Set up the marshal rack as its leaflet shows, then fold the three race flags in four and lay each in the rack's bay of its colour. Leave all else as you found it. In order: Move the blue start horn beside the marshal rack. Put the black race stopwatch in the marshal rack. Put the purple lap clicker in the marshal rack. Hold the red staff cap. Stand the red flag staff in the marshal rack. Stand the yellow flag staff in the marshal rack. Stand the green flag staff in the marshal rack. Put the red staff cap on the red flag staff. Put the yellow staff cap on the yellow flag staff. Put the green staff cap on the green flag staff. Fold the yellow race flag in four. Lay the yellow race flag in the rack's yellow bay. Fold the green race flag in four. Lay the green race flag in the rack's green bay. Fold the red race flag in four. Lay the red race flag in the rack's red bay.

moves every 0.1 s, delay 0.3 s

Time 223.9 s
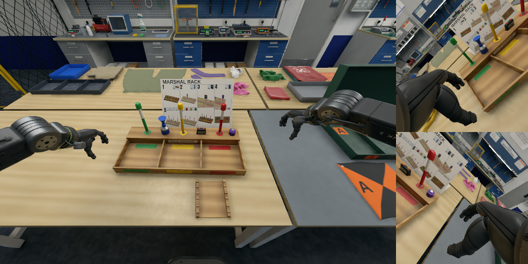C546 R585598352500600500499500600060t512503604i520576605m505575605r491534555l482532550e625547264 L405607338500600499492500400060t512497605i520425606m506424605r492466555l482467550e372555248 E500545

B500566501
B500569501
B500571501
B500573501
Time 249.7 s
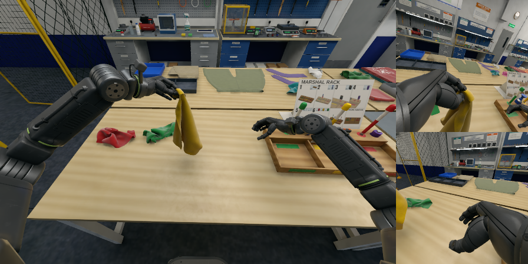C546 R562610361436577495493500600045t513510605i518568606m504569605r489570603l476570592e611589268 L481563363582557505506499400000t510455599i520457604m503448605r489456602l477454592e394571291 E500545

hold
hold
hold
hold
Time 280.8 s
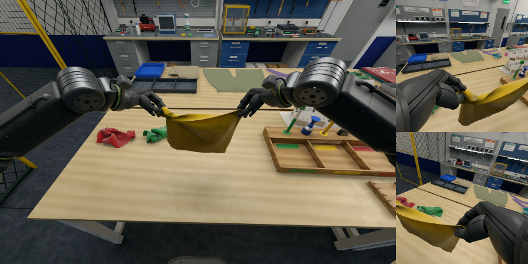C546 R531568342450587500501500600000t513534604i517546605m504546605r489541602l477543592e612562282 L471568343564576498498500400000t510455599i520457604m503448605r489456602l477454592e384564280 E500545

Rt500504499i500497499m500499500
Rt501509497i500495498m500498499
Rt501512496i500494498m500497499
hold
hold
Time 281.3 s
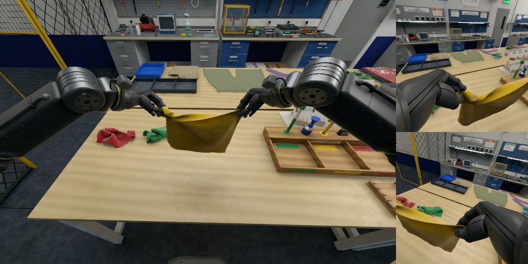C546 R531568342450587500501500600000t513535604i518545605m504545604r489541602l477543592e612562282 L471568343564576498498500400000t510455599i520457604m503448605r489456602l477454592e384564280 E500545

Ri499493497m500498499r500499500l500499500
Rt501510496
hold
hold
hold
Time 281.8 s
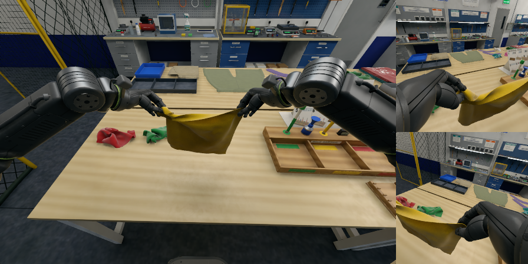C546 R531568342450587500501500600000t513536604i518546605m503545604r489540602l477542592e612562282 L471568343564576498498500400000t510455599i520457604m503448605r489456602l477454592e384564280 E500545

hold
hold
hold
hold
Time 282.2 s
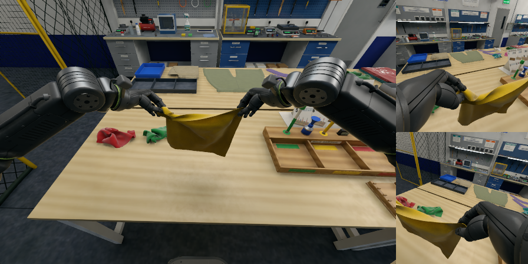C546 R531568342450587500501500600000t513536604i518546605m503545604r489540602l477542592e612562282 L471568343564576498498500400000t510455599i520457604m503448605r489456602l477454592e384564280 E500545

hold
hold
hold
hold
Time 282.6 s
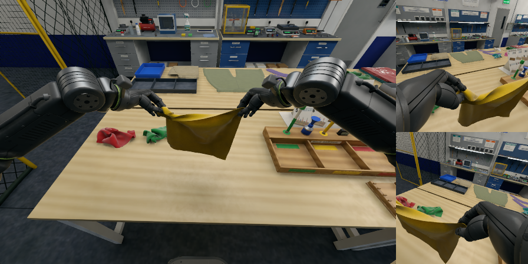C546 R531568342450587500501500600000t513536604i518546605m503545604r489540602l477542592e612562282 L471568343564576498498500400000t510455599i520457604m503448605r489456602l477454592e384564280 E500545

hold
hold
hold
hold
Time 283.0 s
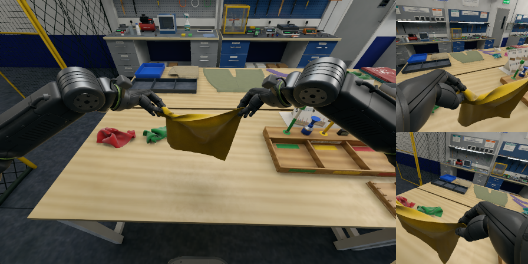C546 R531568342450587500501500600000t513536604i518546605m503545604r489540602l477542592e612562282 L471568343564576498498500400000t510455599i520457604m503448605r489456602l477454592e384564280 E500545

hold
hold
hold
hold
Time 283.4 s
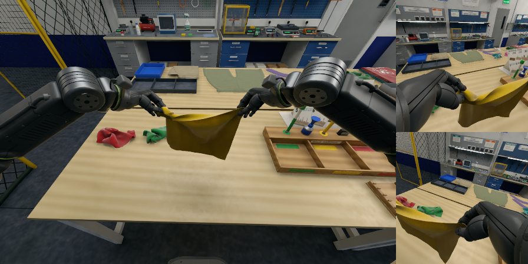C546 R531568342450587500501500600000t513537604i518546605m503545604r489540602l477542592e612562282 L471568343564576498498500400000t510455599i520457604m503448605r489456602l477454592e384564280 E500545

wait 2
R496493501500500503500e498495503 L501508499500499497500
R493487504500501506500e498489504 L501518500500497494500
R488477510500501510500 L504532502501495490500
R484471514501501513500 L507541503501493486500
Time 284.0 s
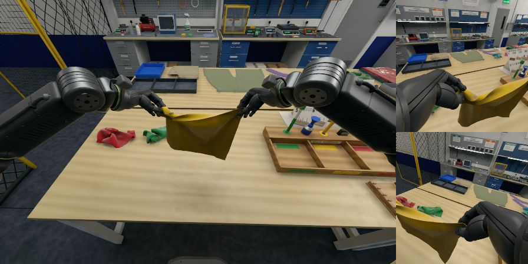C546 R530567342449586500501500600000t513537604i518546605m503545604r489540602l477542592e612562282 L471569343565576499498500400000t510455599i520457604m503448605r489456602l477454592e383565280 E500545

R480469518501500515500 L510546503501493484500
R478471519501500515500 L513547502501493483500
R480476517500500513500 L514545502501493483500
R483482513501500511500 L516543503501492483500
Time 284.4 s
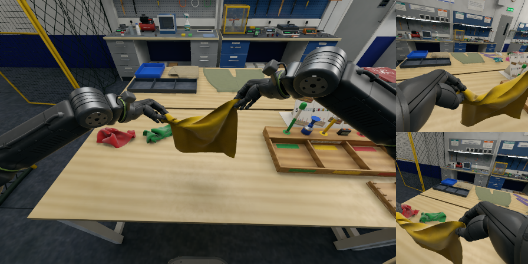C546 R526560346440580501502500600000t513537604i518546605m503545604r489540602l477542592e610559285 L473579345574567503505500400000t510455599i520457604m503448605r489456602l477454592e382571276 E500545

R490488508 L520541504502493483500
L525539505503493483500
R499497500 L531537505503494483500
L536535505503493483500
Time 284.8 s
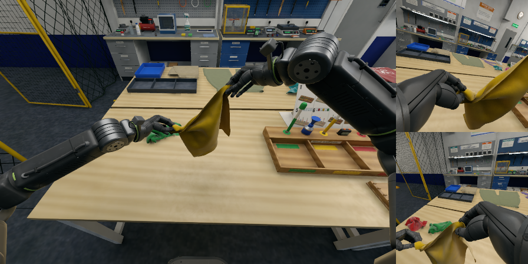C546 R520553351430571501501500600000t513536604i518546605m503545604r489540602l477542592e606559290 L479594347586550511513500401000t509455599i520457604m503448605r489456602l477454592e385583272 E500545

L541532505503493483500e548559491
L543529505503493484500t507481488e554557489
L539523504503494486500
L531517504502496490500m501511495
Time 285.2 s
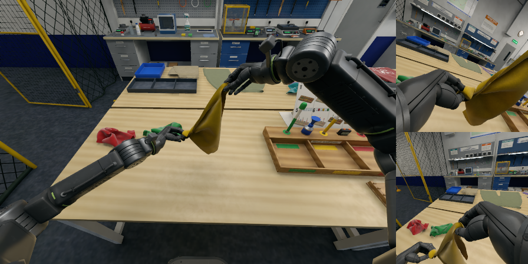C546 R520552351429571501502500600000t513537604i518546605m503545604r489540602l477542592e605559290 L489603349592535517519500402000t509455599i520457604m503448605r489456602l477454592e396601270 E500545

L520510502501497494500
hold
hold
hold
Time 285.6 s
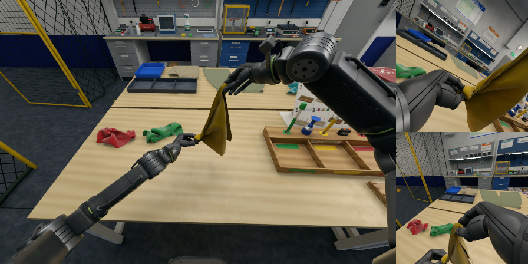C546 R520553351429571501502500600000t513537604i518546605m503545604r489540602l477542592e605559290 L499609350595522523523500403000t510454599i520457604m503448606r489456602l477454592e409614267 E500545

hold
hold
L499500499500500500500
hold
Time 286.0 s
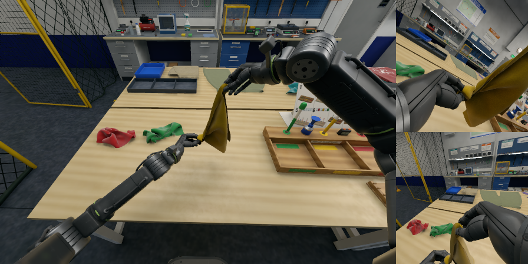C546 R520553351429571501502500600000t513537604i518546605m503545604r489540602l477542592e605559290 L501610350595521523524500403000t510454599i520457604m503448606r489456602l477454592e411615266 E500545

Lt507483489i496511494m501510495r500499500l500499500
Lt505496497i497503498m500504498r500493501l499493501
L498500499500500499500t504518504i499488501m500494499r500485501l498486501
L497500499501500498500t506531506i502482502m500489499r500482500l499484501
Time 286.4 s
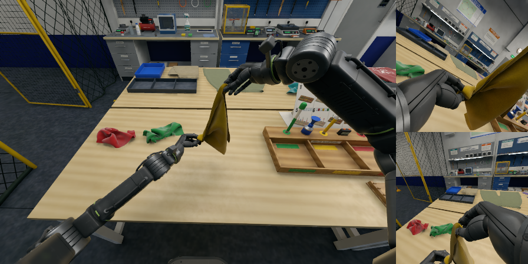C546 R520553351429571501502500600000t513537604i518546605m503545604r489540602l477542592e605559290 L501610350595521523524500403000t507454599i517456604m503447606r489456602l477454592e411615266 E500545

L496500498t507533505i501478502m500488499l500489500
L496499498501500498500t503522502m500492500r500492499l501492499
L494500498500500498500t501508500i500495500l501495499
L490501497t499501500
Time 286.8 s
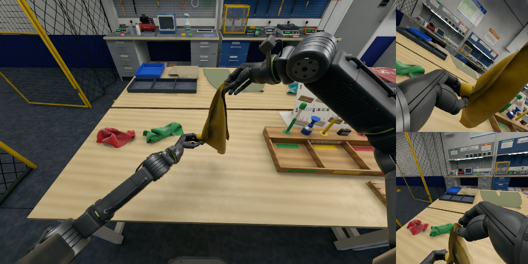C546 R520552351429571501502500600000t513537604i518546605m503545604r489540602l477542592e605559290 L500610350595519523524500403028t512479604i518440605m503438605r489439603l476439593e411615265 E500545

L485503496r500499500
L478506495
L473509494
L468511492
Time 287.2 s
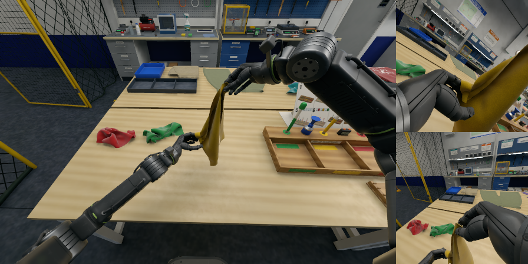C546 R520552351429571501502500600000t513537604i518546605m503545604r489540602l477542592e605559290 L497611350596518524524499403039t513487604i518435605m503435605r489435602l477434592e409615264 E500545

L467511491t500499500
L471510492
L478508493
L487504495
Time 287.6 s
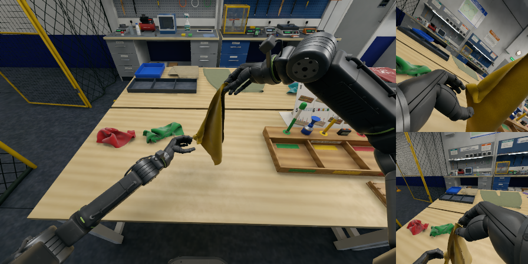C546 R520552351429571501502500600000t513537604i518546605m503545604r489540602l477542592e605559290 L488613348596518524524499403039t512487604i518435605m503435605r489435602l477434592e402612259 E500545

hold
L498500498
hold
hold
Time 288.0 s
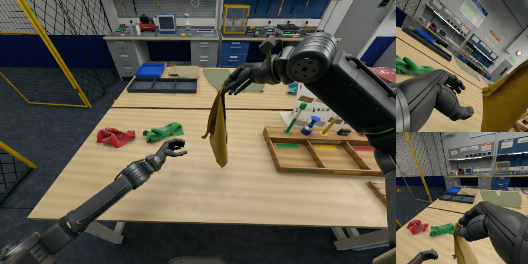C546 R520552351429571501502500600000t513537604i518546605m503545604r489540602l477542592e605559290 L483616346596518523524499403038t512486604i518435605m503435605r489435602l477434592e398610256 E500545

hold
hold
hold
hold
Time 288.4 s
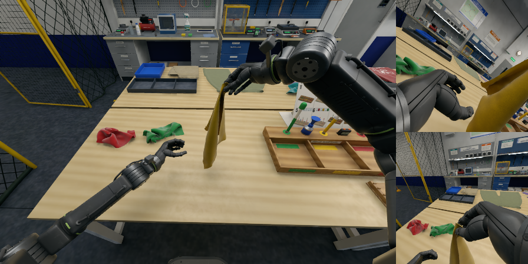C546 R520552351429571501502500600000t513537604i518546605m503545604r489540602l477542592e605559290 L483616346596518523524499403038t512486604i518435605m503435605r489435602l477434592e398610256 E500545

hold
hold
hold
hold
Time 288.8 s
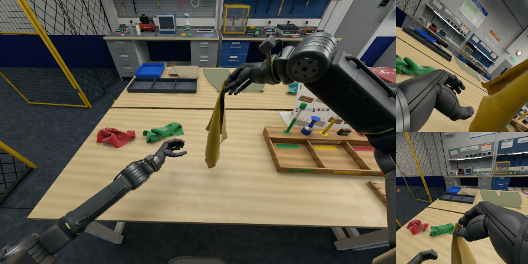C546 R520552351429571501502500600000t513537604i518546605m503545604r489540602l477542592e605559290 L483616346596518523524499403038t512486604i518435605m503435605r489435602l477434592e398610256 E500545

hold
hold
hold
hold
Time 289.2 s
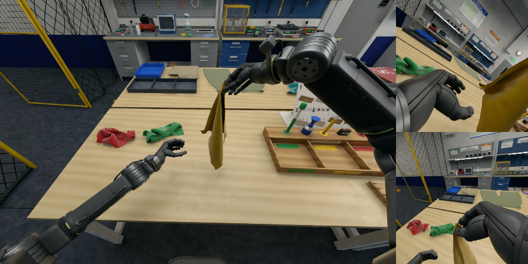C546 R520552351429571501502500600000t513537604i518546605m503545604r489540602l477542592e605559290 L483616346596518523524499403038t512486604i518435605m503435605r489435602l477434592e398610256 E500545

hold
hold
hold
hold
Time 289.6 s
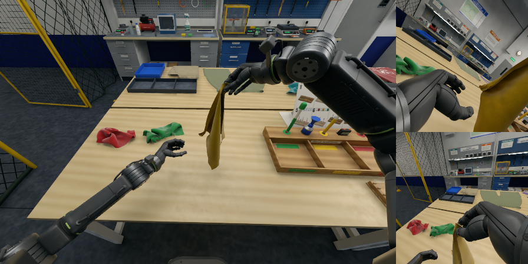C546 R520552351429571501502500600000t513537604i518546605m503545604r489540602l477542592e605559290 L483616346596518523524499403038t512486604i518435605m503435605r489435602l477434592e398610256 E500545

hold
hold
hold
hold
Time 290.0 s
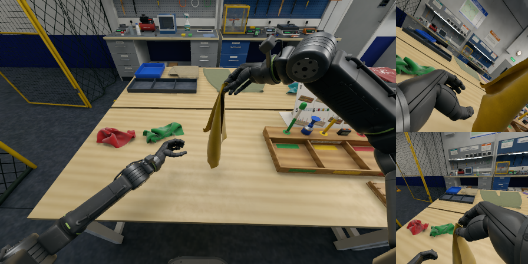C546 R520552351429571501502500600000t513537604i518546605m503545604r489540602l477542592e605559290 L483616346596518523524499403038t512486604i518435605m503435605r489435602l477434592e398610256 E500545

hold
hold
hold
hold
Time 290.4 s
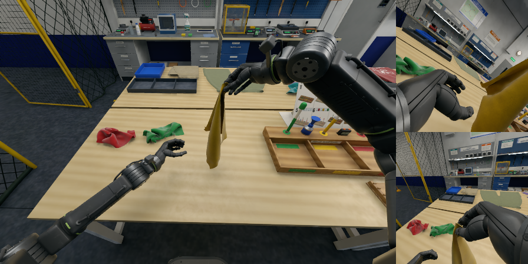C546 R520552351429571501502500600000t513537604i518546605m503545604r489540602l477542592e605559290 L483616346596518523524499403038t512486604i518435605m503435605r489435602l477434592e398610256 E500545

hold
hold
hold
hold
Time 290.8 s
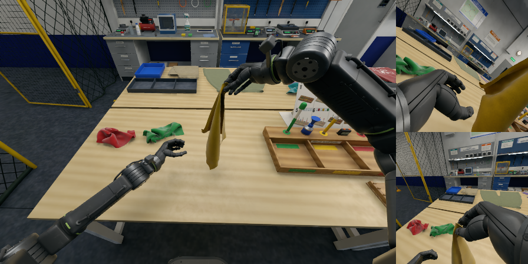C546 R520552351429571501502500600000t513537604i518546605m503545604r489540602l477542592e605559290 L483616346596518523524499403038t512486604i518435605m503435605r489435602l477434592e398610256 E500545

hold
hold
hold
hold
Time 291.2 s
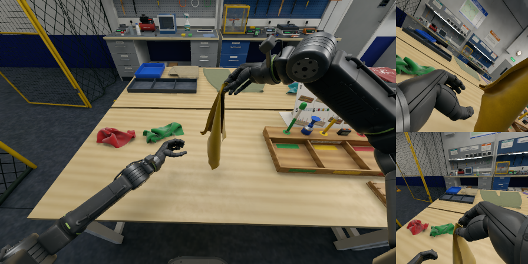C546 R520552351429571501502500600000t513537604i518546605m503545604r489540602l477542592e605559290 L483616346596518523524499403038t512486604i518435605m503435605r489435602l477434592e398610256 E500545

hold
hold
hold
hold
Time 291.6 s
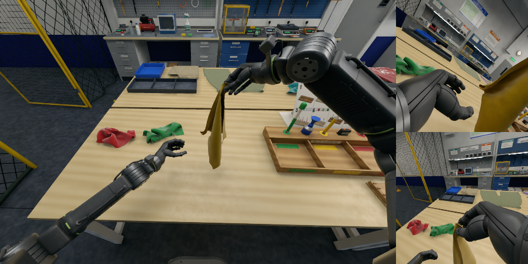C546 R520552351429571501502500600000t513537604i518546605m503545604r489540602l477542592e605559290 L483616346596518523524499403038t512486604i518435605m503435605r489435602l477434592e398610256 E500545

hold
hold
hold
hold
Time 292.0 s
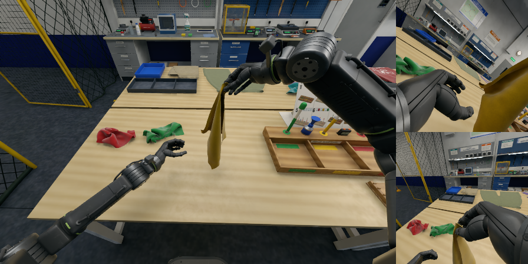C546 R520552351429571501502500600000t513537604i518546605m503545604r489540602l477542592e605559290 L483616346596518523524499403038t512486604i518435605m503435605r489435602l477434592e398610256 E500545

hold
hold
hold
hold
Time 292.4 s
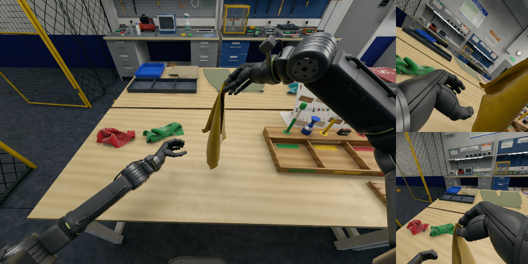C546 R520552351429571501502500600000t513537604i518546605m503545604r489540602l477542592e605559290 L483616346596518523524499403038t512486604i518435605m503435605r489435602l477434592e398610256 E500545

L504496503501499500500t500503500i500497500m500497500r500496500l500496500
L508492508501498500500t500505500i500495500m500496500r500495500l500494500
L514487514500496501500i500496500l500495500
L518484518500495501500
L521481520500495502500
L523480521500495502500e526507525
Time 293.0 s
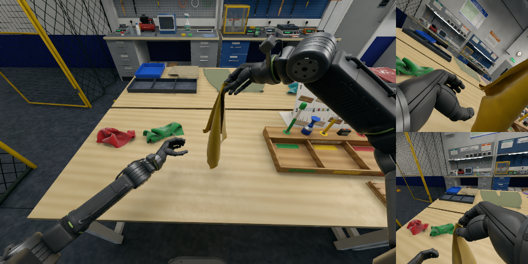C546 R520552351429571501502500600000t513537604i518546605m503545604r489540602l477542592e605559290 L485614349595518525526500403046t512490604i518431605m503431605r489431602l477428592e401612258 E500545

L523480521500495502500e527505525
L523481519500494501500e529505524
L519484516500495501500e526504519
L514487511500496501500
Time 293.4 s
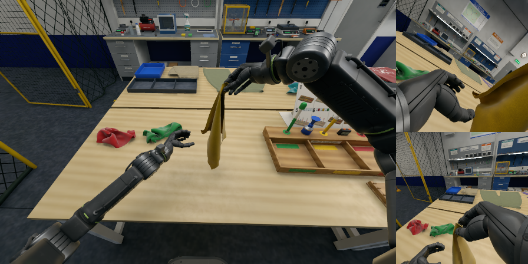C546 R520552351429571501502500600000t513537604i518546605m503545604r489540602l477542592e605559290 L492608356593520531531500405047t512491604i518431605m503431605r489430602l477428592e409614265 E500545

L508492506
hold
hold
hold
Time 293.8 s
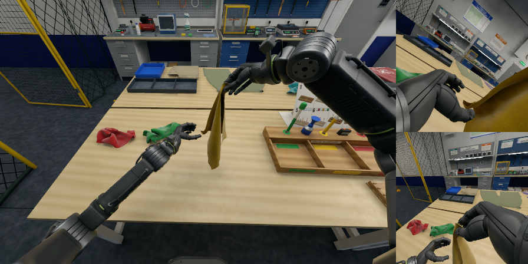C546 R520552351429571501502500600000t513537604i518546605m503545604r489540602l477542592e605559290 L497604360592521534535500406047t512491604i518431605m503431605r489430602l477428592e415615270 E500545

hold
hold
hold
hold
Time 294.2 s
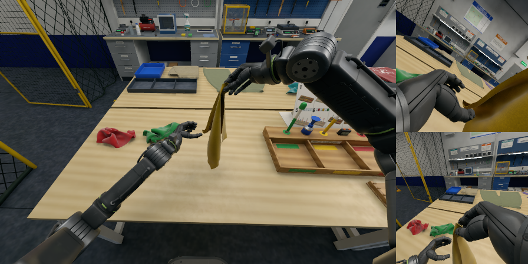C546 R520552351429571501502500600000t513537604i518546605m503545604r489540602l477542592e605559290 L497604361591521535536500407047t512491604i518431605m503431605r489430602l477428592e416615270 E500545

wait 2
L504501502
L509502504
L515504507
L520505508
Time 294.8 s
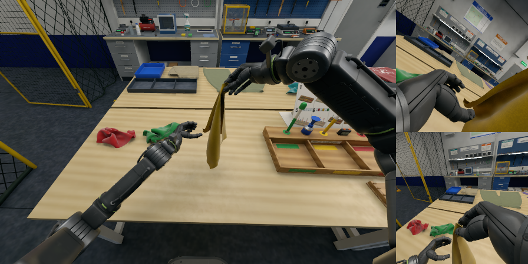C546 R520552351429571501502500600000t513537604i518546605m503545604r489540602l477542592e605559290 L497604361591521535536500407047t512491604i518431605m503431605r489430602l477428592e416616270 E500545

L522507510
L523508510
L519507508
L514505506499499500500
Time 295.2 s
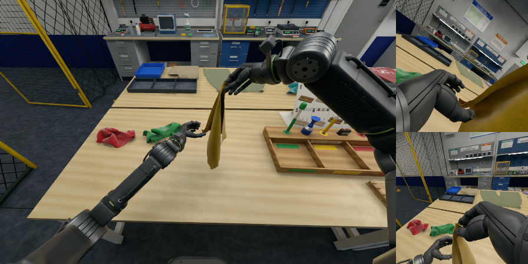C546 R520552351429571501502500600000t513537604i518546605m503545604r489540602l477542592e605559290 L502606364591521535535500406047t512491604i518431605m503431605r489430602l477428592e422617272 E500545

L508502503
hold
L501500499500500500500
hold
